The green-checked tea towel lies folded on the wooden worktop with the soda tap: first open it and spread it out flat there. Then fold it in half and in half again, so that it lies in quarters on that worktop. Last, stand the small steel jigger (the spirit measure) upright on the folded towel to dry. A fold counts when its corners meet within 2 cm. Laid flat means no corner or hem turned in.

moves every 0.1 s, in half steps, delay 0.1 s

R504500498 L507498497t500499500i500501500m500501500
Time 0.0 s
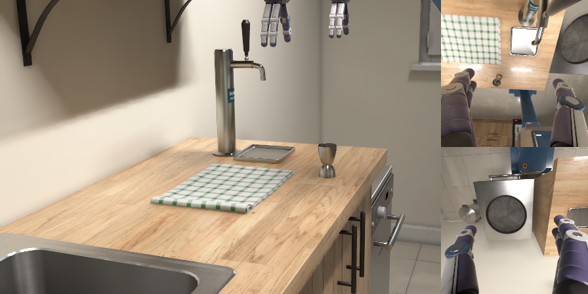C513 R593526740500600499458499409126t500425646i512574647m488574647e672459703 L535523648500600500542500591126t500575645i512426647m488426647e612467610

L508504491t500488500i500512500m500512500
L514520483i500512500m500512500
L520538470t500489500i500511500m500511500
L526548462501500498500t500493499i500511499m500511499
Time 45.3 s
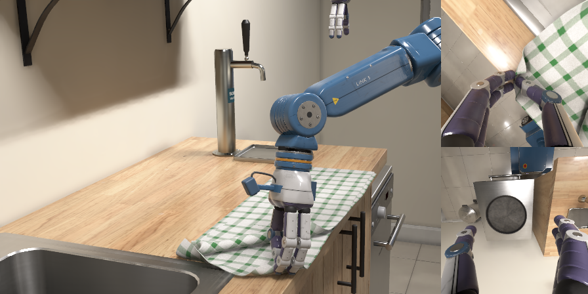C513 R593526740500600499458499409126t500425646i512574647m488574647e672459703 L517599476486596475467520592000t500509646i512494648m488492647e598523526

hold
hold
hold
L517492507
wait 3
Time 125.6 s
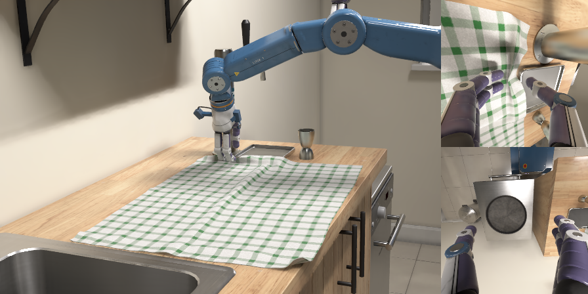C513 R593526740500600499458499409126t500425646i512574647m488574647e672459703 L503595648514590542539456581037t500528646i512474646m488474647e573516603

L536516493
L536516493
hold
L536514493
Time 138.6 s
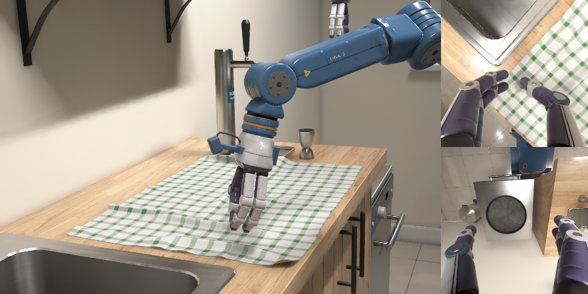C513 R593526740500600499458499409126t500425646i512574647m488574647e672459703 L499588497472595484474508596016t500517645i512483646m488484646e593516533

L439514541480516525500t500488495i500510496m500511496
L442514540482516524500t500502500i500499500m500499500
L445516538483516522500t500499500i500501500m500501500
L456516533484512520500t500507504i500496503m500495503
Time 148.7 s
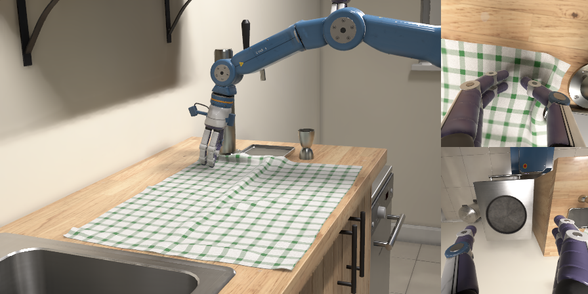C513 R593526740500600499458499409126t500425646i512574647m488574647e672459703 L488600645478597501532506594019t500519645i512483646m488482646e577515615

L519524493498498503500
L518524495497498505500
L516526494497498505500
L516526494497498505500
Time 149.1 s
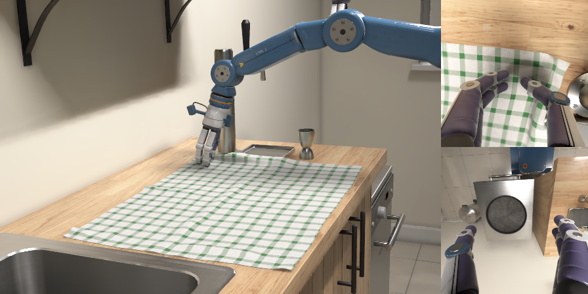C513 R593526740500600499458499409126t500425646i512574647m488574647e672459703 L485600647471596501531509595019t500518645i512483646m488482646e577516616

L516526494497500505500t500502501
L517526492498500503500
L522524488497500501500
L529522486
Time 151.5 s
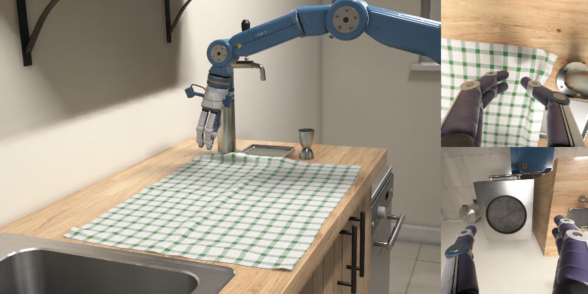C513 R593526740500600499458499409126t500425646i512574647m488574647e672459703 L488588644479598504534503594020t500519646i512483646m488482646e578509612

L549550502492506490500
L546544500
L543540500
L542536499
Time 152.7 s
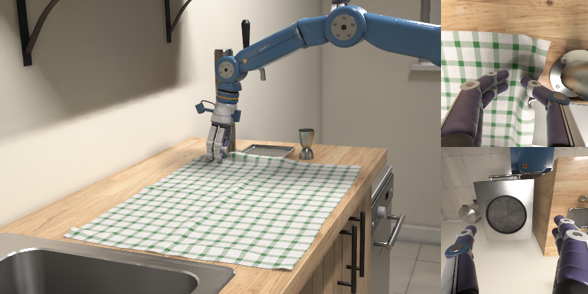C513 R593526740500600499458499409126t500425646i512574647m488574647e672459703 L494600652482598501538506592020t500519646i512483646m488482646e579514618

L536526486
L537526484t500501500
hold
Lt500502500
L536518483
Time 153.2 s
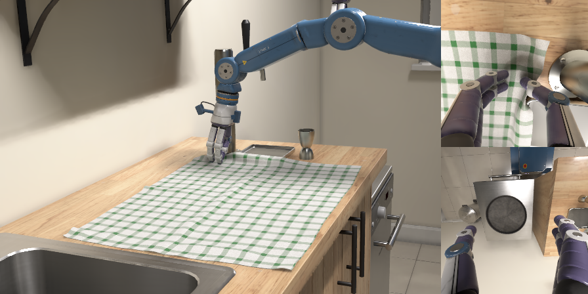C513 R593526740500600499458499409126t500425646i512574647m488574647e672459703 L494600653483598502538505592019t500518645i512483646m488482646e578515619

L536508483
L534496482
L535486480497498493500
L536482471
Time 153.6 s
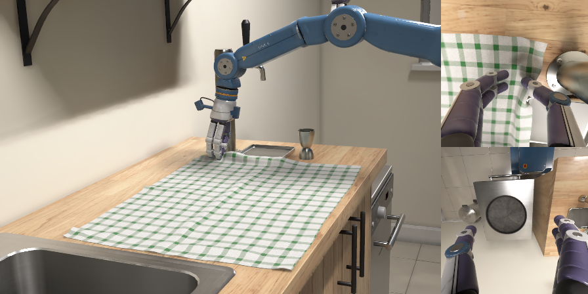C513 R593526740500600499458499409126t500425646i512574647m488574647e672459703 L493596653482598502538505592020t500519645i512483646m488482646e579513619

L537482460498496489500
L536486447498492482500
L535488437498490477500
L536494433500490478500
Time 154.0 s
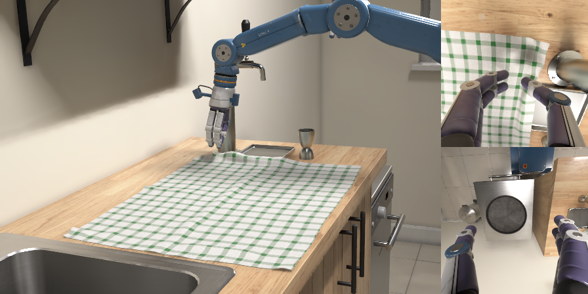C513 R593526740500600499458499409126t500425646i512574647m488574647e672459703 L493587647486599502534503594020t500520645i512483646m488482646e579508615

L540500440499492480500
L541508458497494483500
L540518474
hold
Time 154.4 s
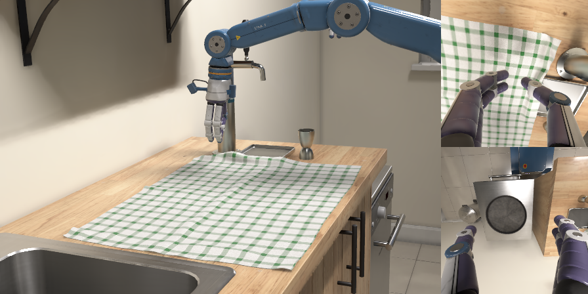C513 R593526740500600499458499409126t500425646i512574647m488574647e672459703 L493582638492600503529499596020t500520645i512483646m488482646e578506609

hold
hold
L537522489498500492500
L536522490498502492500t500496500i500503500m500504500
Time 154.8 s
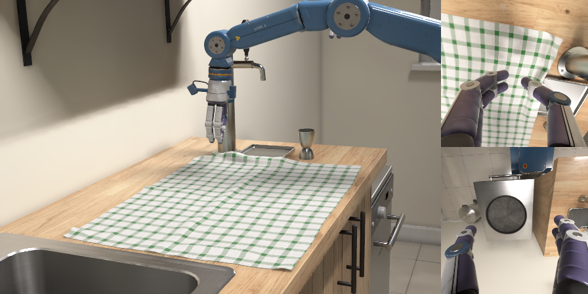C513 R593526740500600499458499409126t500425646i512574647m488574647e672459703 L494583638493600503529499596020t500520645i512483646m488482646e578507609

L529528503501516498500t500495498i500504499m500504499
L524538518505534503500t500496500i500503500m500504500
L516542533508552510500t500494498i500505499m500505499
L514544541507560514500t500500501i500501501m500501501
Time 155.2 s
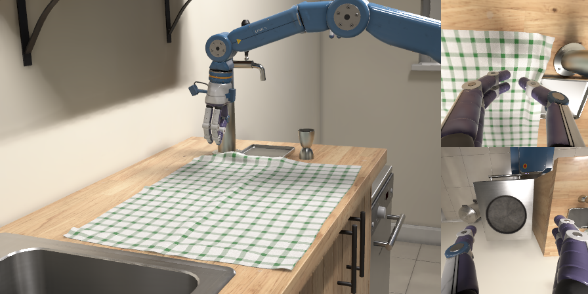C513 R593526740500600499458499409126t500425646i512574647m488574647e672459703 L493585642490599507544498590013t500515645i512486646m488486646e578507610

L509542547508566520500t500496499i500504499m500504499
L506540545507566522500t500502502i500499501m500499501
L507542543507562522500t500502501
L508544539505556521500
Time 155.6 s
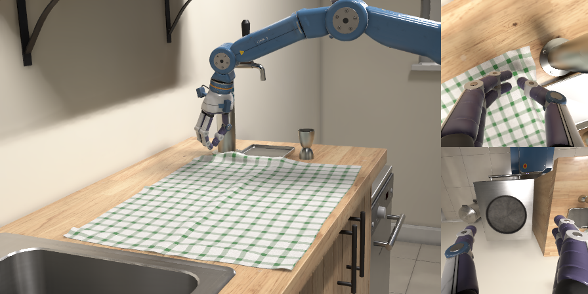C513 R593526740500600499458499409126t500425646i512574647m488574647e672459703 L489591654479596520580505559009t500513645i512488646m488488646e578509613

L513544528503540517500t500501500
L519546515501526510500i500499500m500499500
L525546502501512503500
L529548496501504498500
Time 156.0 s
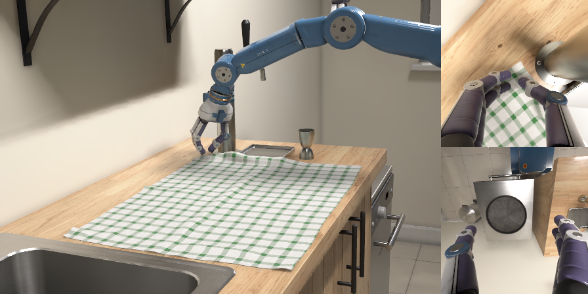C513 R593526740500600499458499409126t500425646i512574647m488574647e672459703 L485596662473592528592516537012t500515645i512486647m488486647e577514615

L532544492
L533540491501500496500
L531532490501500496500
L530530491502500497500
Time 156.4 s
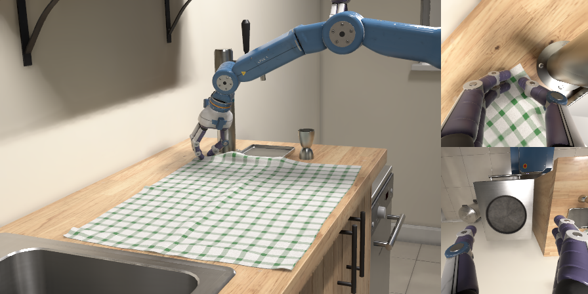C513 R593526740500600499458499409126t500425646i512574647m488574647e672459703 L485600663471591531592517536011t500515645i512486647m488486647e576517615

L524530497504500498500
L520528499506500499500
L519528501506500502500
L521528502506500502500t500502501
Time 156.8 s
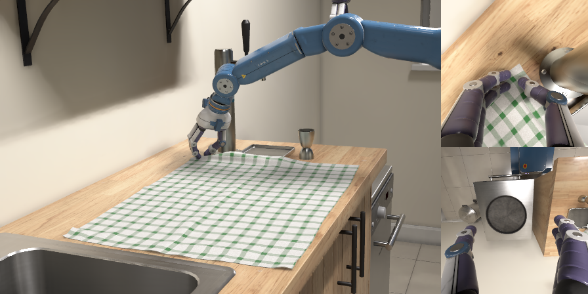C513 R593526740500600499458499409126t500425646i512574647m488574647e672459703 L482600665468588535591519537011t500514645i512486647m488486647e576518615

L524528500506500499500
L527526496504500498500
L528520490
L531508487t500502501
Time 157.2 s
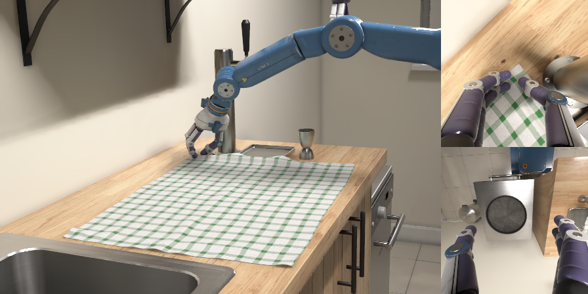C513 R593526740500600499458499409126t500425646i512574647m488574647e672459703 L480599667464585539590521538012t500515645i512486647m488486647e576519615

L532494485499498494500
L535484480498494492500t500499500
L538484468497484483500
L543488454493470474500
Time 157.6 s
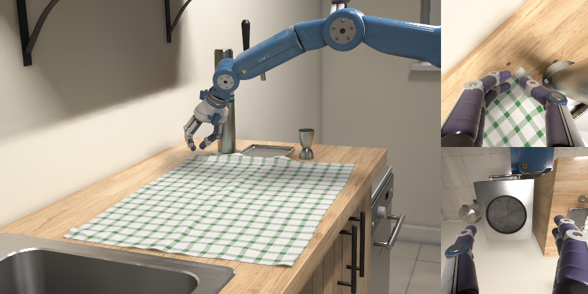C513 R593526740500600499458499409126t500425646i512574647m488574647e672459703 L480593666463585538589521541013t500516646i512486647m488486647e577515615

L546498442491454467500
L549502431489444463500
L553504425487438462500
L556506424486436464500
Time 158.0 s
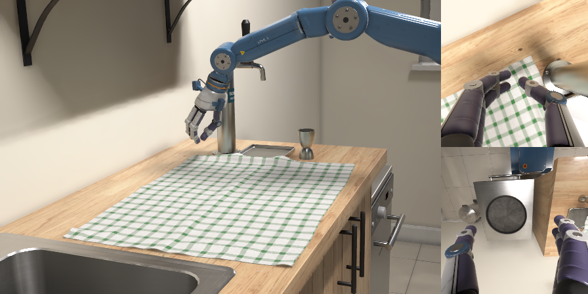C513 R593526740500600499458499409126t500425646i512574647m488574647e672459703 L482586656468592524573508568012t500515646i512486647m488486647e578509613

L556512432485442468500
L555518443486454474500
L550526461489474481500
L544530477
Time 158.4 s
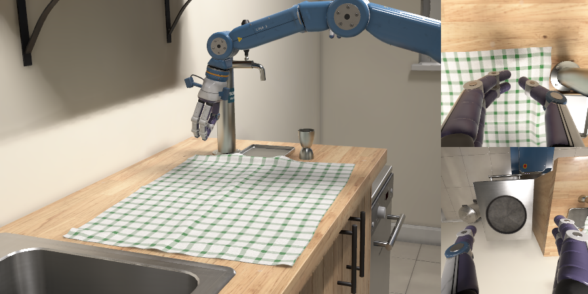C513 R593526740500600499458499409126t500425646i512574647m488574647e672459703 L485581645475597507543504590012t500515646i512486647m488486647e578507612

L541532486495498489500
L538528487
hold
hold
hold
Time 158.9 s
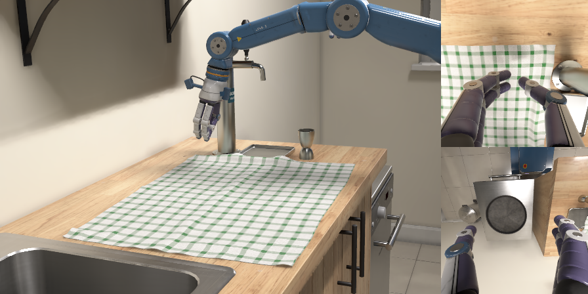C513 R593526740500600499458499409126t500425646i512574647m488574647e672459703 L486582645477597506541504591012t500515646i512486647m488486647e578508612

hold
L538526487
hold
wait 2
L537520460495510489500t500505500i500495500m500495500
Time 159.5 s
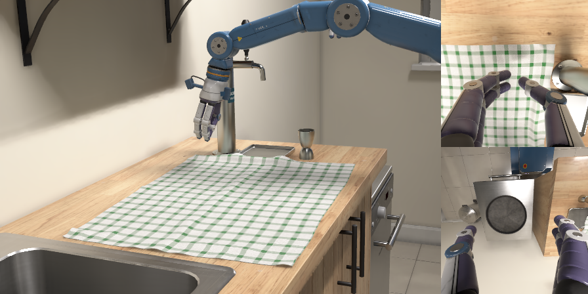C513 R593526740500600499458499409126t500425646i512574647m488574647e672459703 L486582645477597506541504591012t500515646i512486647m488486647e578507612

L538512429493520486500t500513500i500487500m500487500
L539504399489528481500
L541504385488532478500
L543504379488536478500
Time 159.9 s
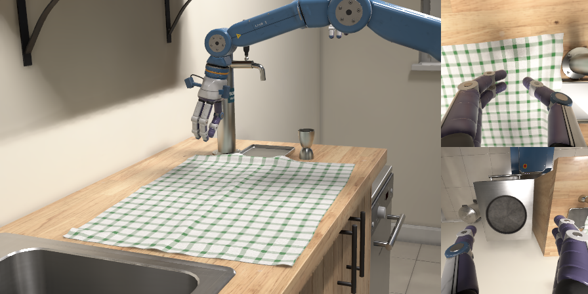C513 R593526740500600499458499409126t500425646i512574647m488574647e672459703 L487580634482598505552506585031t500525646i512477647m488477647e578504606

L544504380489538481500
L543506379490544483500
L541504375491550489500
L542504374492552494500
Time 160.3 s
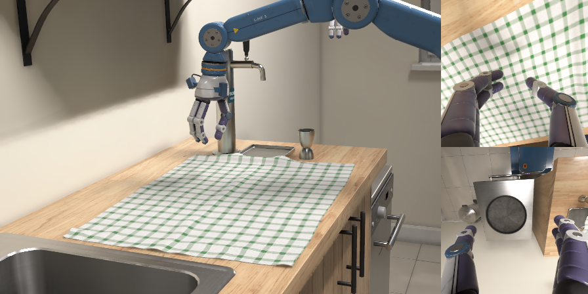C513 R593526740500600499458499409126t500425646i512574647m488574647e672459703 L489576610491600502575505566038t500528646i512473647m488473647e577500592

L544508370493554496500
L542508374493556496500
L537502370495556497500
L534498371495556497500
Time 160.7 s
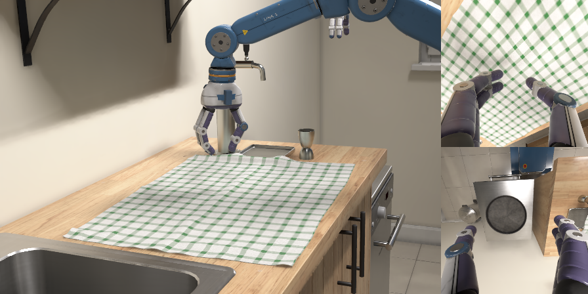C513 R593526740500600499458499409126t500425646i512574647m488574647e672459703 L496578585495600502595504532038t500528646i512473647m488473647e581495574

L534500371495556497500
L536498372494554498500
L536498372496554499500
L537498373495554497500
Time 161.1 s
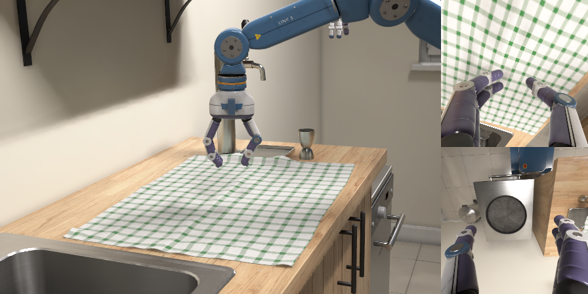C513 R593526740500600499458499409126t500425646i512574647m488574647e672459703 L501578560497600502599504490038t500528646i512473647m488473647e586497556

L537498373495554497500
L539496374495556497500
L539496377497554498500
L540498380496552499500
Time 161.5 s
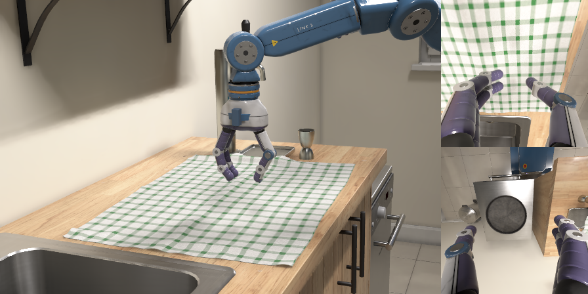C513 R593526740500600499458499409126t500425646i512574647m488574647e672459703 L506579534499600501587502451038t500528646i512473647m488473647e590503543

L542502388496548502500
L543508401495542504500
L544512409494536508500
L543514415493534510500
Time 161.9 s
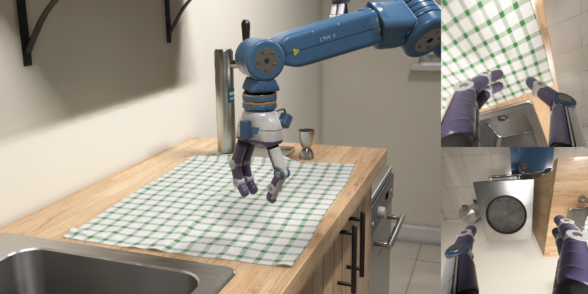C513 R593526740500600499458499409126t500425646i512574647m488574647e672459703 L512581511498600501564502423038t500528646i512473647m488473647e593511535

L545516419495532511500
L541514431493528510500
L535510449494520508500
L529502471497512505500
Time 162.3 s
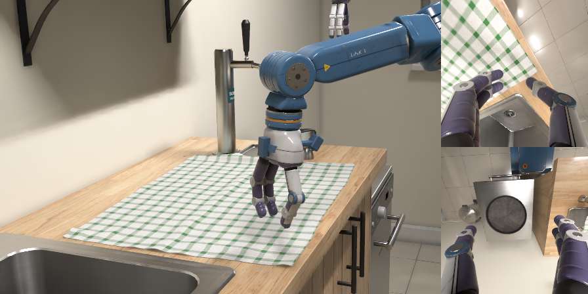C513 R593526740500600499458499409126t500425646i512574647m488574647e672459703 L517586494491600500544504410038t500528646i512473647m488473647e600517527

hold
hold
hold
hold
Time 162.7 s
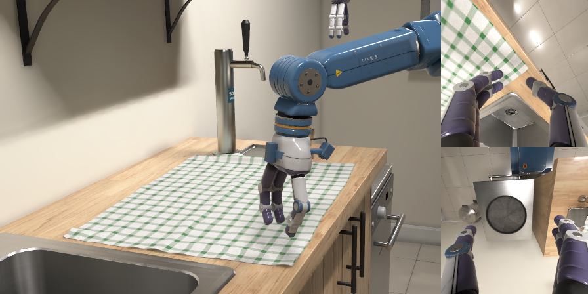C513 R593526740500600499458499409126t500425646i512574647m488574647e672459703 L519587490488599499539504408038t500528646i512473647m488473647e601519525

L517496504
L516504506
L512520511499498502500
L511532512
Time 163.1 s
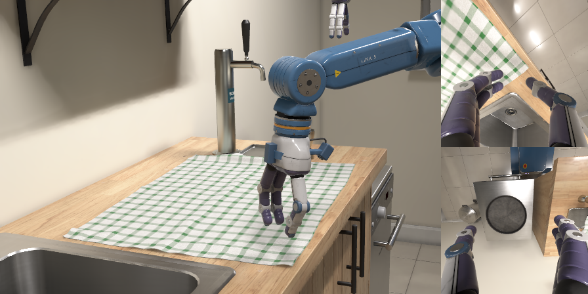C513 R593526740500600499458499409126t500425646i512574647m488574647e672459703 L519587490489599499539503408038t500528646i512473647m488473647e601519525

L512538511
L513534509499498502500
L514528507
L517520504
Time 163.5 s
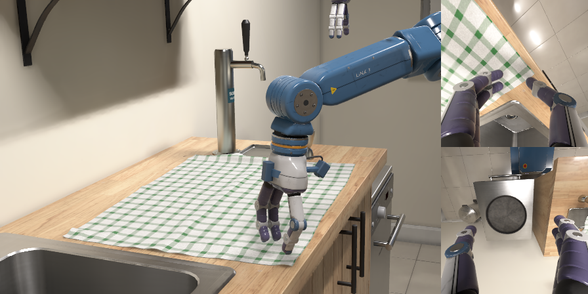C513 R593526740500600499458499409126t500425646i512574647m488574647e672459703 L517596492488599498540503408038t500528646i512473647m488473647e599521526

L517512504
L517504504
L517498504
hold
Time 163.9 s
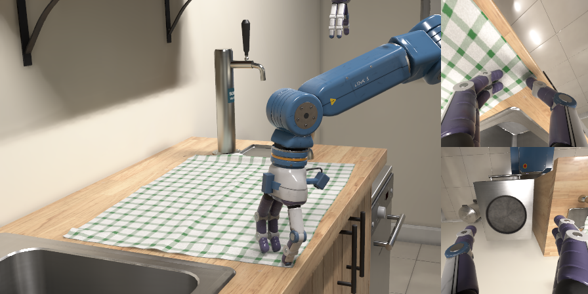C513 R593526740500600499458499409126t500425646i512574647m488574647e672459703 L517600492488599498540503409038t500528646i512473647m488473647e598522527

hold
Lt500495500i500505500m500505500
L517498504502500501500
Lt500495500i500505500m500505500
Lt500495500i500505500m500505500
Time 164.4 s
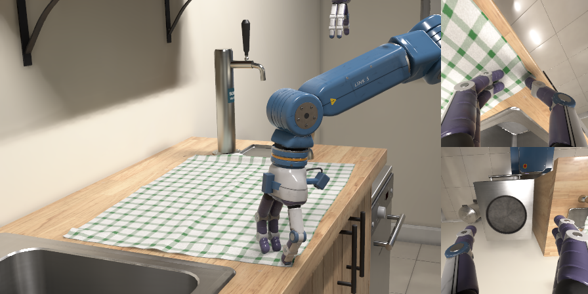C513 R593526740500600499458499409126t500425646i512574647m488574647e672459703 L517600492488599498540503409032t500525646i512475647m488476647e598522527

Lt500495500i500505500m500505500
L517498504502500501500t500495500i500505500m500505500
Lt500495500i500505500m500505500
Lt500495500i500505500m500505500
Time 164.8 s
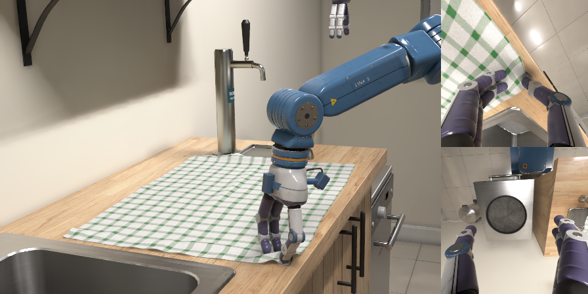C513 R593526740500600499458499409126t500425646i512574647m488574647e672459703 L517600492487599498540504409022t500520645i512479647m488482647e598522527

Lt500496500i500505500m500505500
Lt500496500i500505500m500505500
L515496503t500496500i500505500m500506500
Lt500496500i500505500m500506500
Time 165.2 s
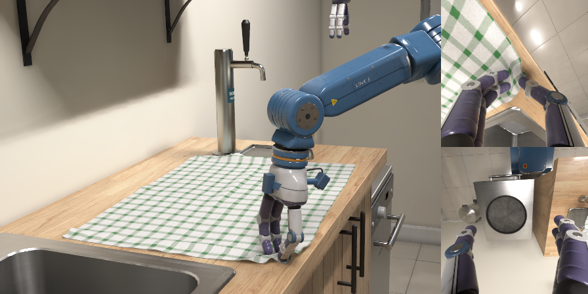C513 R593526740500600499458499409126t500425646i512574647m488574647e672459703 L517600492487599499540504409012t500514645i512484647m488487647e598522527

Lt500496500i500505500m500506500
L518496502t500496500i500505500m500506500
Lt500496500i500505500m500506499
Lt500496500i500505500m500506499
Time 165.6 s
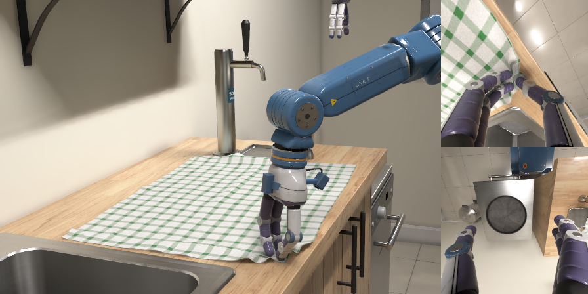C513 R593526740500600499458499409126t500425646i512574647m488574647e672459703 L517600492487599499540504409002t500510645i512488647m488493647e598522527

Lt500495500i500505500
Lt500495500i500506500
Lt500494500i500506500
Li500506500m500503500
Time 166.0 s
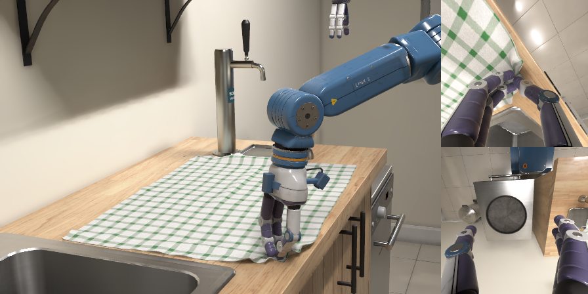C513 R593526740500600499458499409126t500425646i512574647m488574647e672459703 L517600492487599499540504409000t500506646i512492647m488497647e598522527

Lt500491496i500508497m500508497
Lt500482490i500515493m500515493
Lt500476485i500520489m500520489
Li500517491
hold
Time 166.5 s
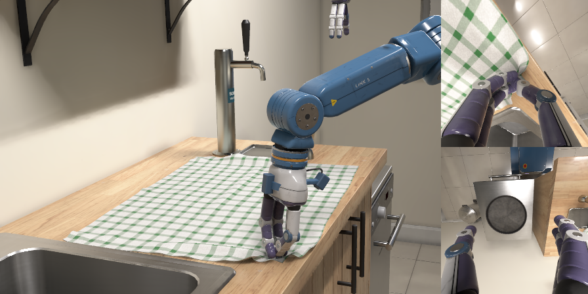C513 R593526740500600499458499409126t500425646i512574647m488574647e672459703 L517600492487599499540504409000t500501645i512498645m488500647e598522527

Lt500480487
L517494504
L518484505499500497500
L519472508498500496500
L517460511496500495500i500514492
L517452514496500495500m500517490
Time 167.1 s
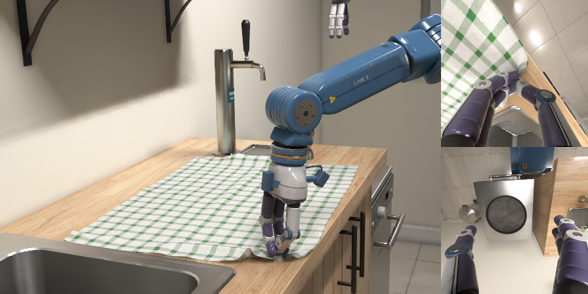C513 R593526740500600499458499409126t500425646i512574647m488574647e672459703 L517598492489599498540503408000t500499644i512500645m488501646e598521527

L519448518497502493500
L520446521498504492500
L521442526500506493500
L521440533502508494500t500506502i500496502m500495501
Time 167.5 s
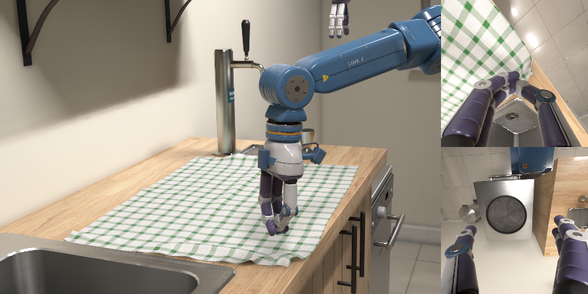C513 R593526740500600499458499409126t500425646i512574647m488574647e672459703 L517589495494600496539499408000t500499644i512500645m488501646e598517528

L524440536504508493500
L524440536504508493500
L524444533504508493500
L521456526503506495500t500504501i500497501m500497501
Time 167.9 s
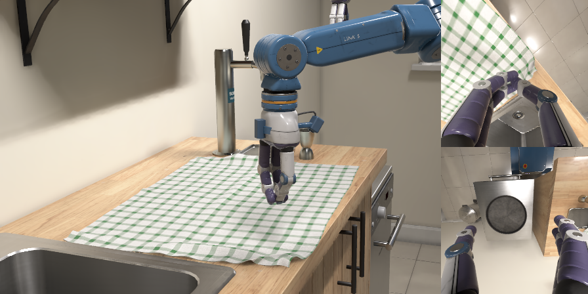C513 R593526740500600499458499409126t500425646i512574647m488574647e672459703 L518577501498600499533500406000t500502644i512498646m488498646e599512529

L519474515502504497500
hold
Lt500504501
hold
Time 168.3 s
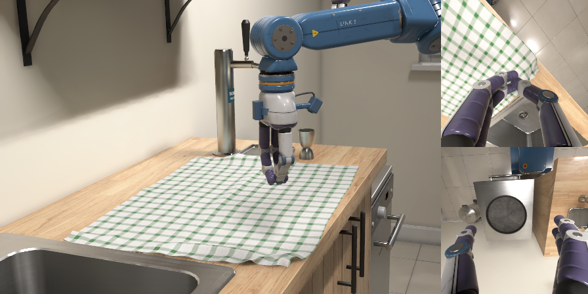C513 R593526740500600499458499409126t500425646i512574647m488574647e672459703 L519572505500600500529500404000t500502644i512498646m488498646e599509530

Lt500504501m500497501
Lm500497500
Lt500503500
hold
Li500497500
L517500500t500504501i500496501m500496501
L519508493499498502500t500514502i500486502m500486502
